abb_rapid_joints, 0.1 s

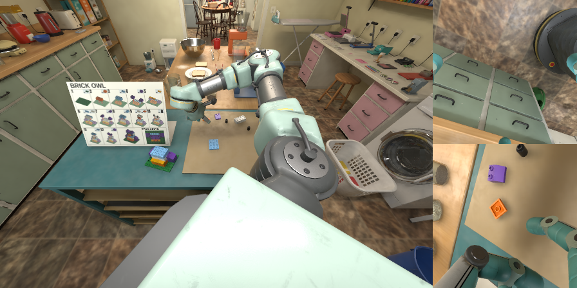R joints 96 64 -112 115 -164 117 84, 464 -481 970, 19 -57 -80, -29 75 -60, 51, tips 0 28 103, 31 18 146, -31 18 147. L joints 107 80 -89 117 -127 132 -100, 359 428 1096, 0 0 -100, 0 -100 0, 142, tips 0 82 147, 71 -41 147, -71 -41 147. Torso joints 405. Base. Head -54 50. Camera 70 -62 1436, 38 -52 -77, -81 -59 0
T_ROB_R: MoveAbsJ [96.2,64.4,-111.7,114.7,-164.2,116.8,83.8], vmax, fine, tool0;
T_ROB_R: g_MoveTo 51.1;
T_ROB_R: Set_thumb [0.0,28.4,102.7];
T_ROB_R: Set_index [31.3,17.6,146.3];
T_ROB_R: Set_middle [-31.5,18.3,146.9];
T_ROB_L: MoveAbsJ [107.1,80.2,-88.7,117.3,-127.3,132.1,-99.8], vmax, fine, tool0;
T_ROB_L: g_MoveTo 142.1;
T_ROB_L: Set_thumb [0.0,82.0,146.6];
T_ROB_L: Set_index [71.1,-41.1,146.5];
T_ROB_L: Set_middle [-71.1,-41.0,146.5];
Set_torso [405.4];
Set_base [0.0,0.0,0.0];
Set_head [-53.9,50.0];

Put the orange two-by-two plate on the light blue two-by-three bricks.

T_ROB_R: MoveAbsJ [99.8,60.6,-121.5,110.0,-164.6,114.1,92.2], vmax, fine, tool0;
T_ROB_R: g_MoveTo 50.7;
T_ROB_R: Set_index [31.4,17.6,146.3];
T_ROB_R: Set_middle [-31.7,18.1,146.5];
T_ROB_L: MoveAbsJ [103.8,80.3,-85.4,117.4,-128.1,132.7,-100.1], vmax, fine, tool0;
Set_torso [406.9];
